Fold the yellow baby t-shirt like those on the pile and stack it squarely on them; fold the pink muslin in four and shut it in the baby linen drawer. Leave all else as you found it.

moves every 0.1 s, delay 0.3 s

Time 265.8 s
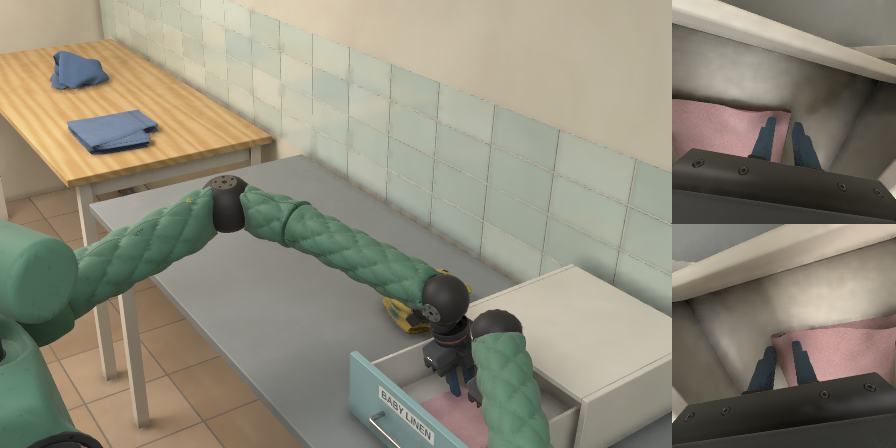C527 R576746537519596519420526446024e550697402 L561745560525596511580474554024e442679623

R501494502501500498500e501497505 L501494502501500498500
R499490501500500499500e501496505 L499491501
R498486500 L497488499500500501500
R497484499499500501500 L497484498499500501500
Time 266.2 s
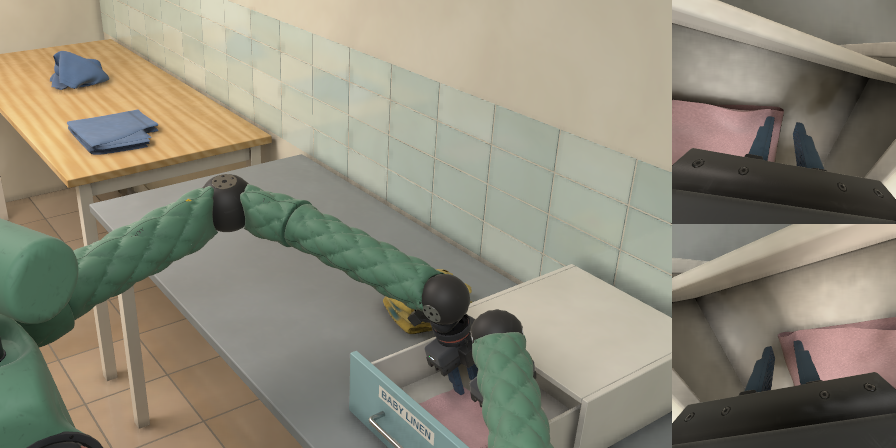C527 R578745538522595521421530447028e550697401 L563745561528595513579470553028e442678623

R496483498499500502500 L496483498499500501500e503497496
R495483498 L495483498499500501500e503496496
R495485497 L495484498499500501500e504499496
R496491498 L496490498e503501497
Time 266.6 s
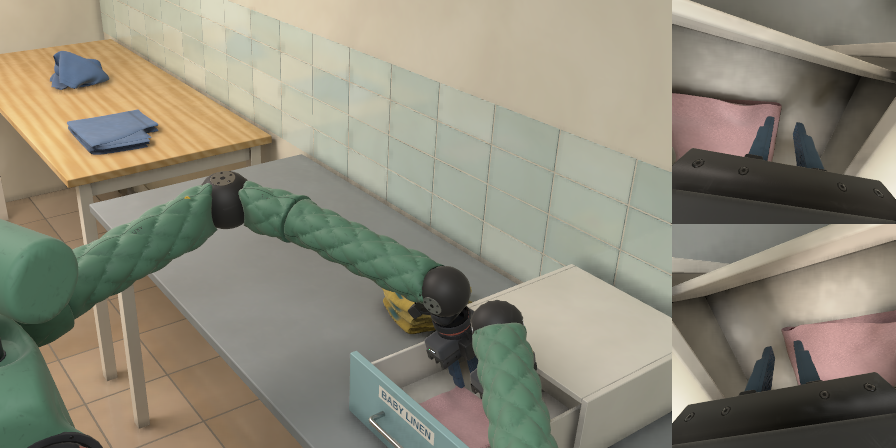C527 R577740538521595521421529447028e550695402 L562740561527596512579471554028e441677623

Le504504497
hold
hold
R498493499 L498494500
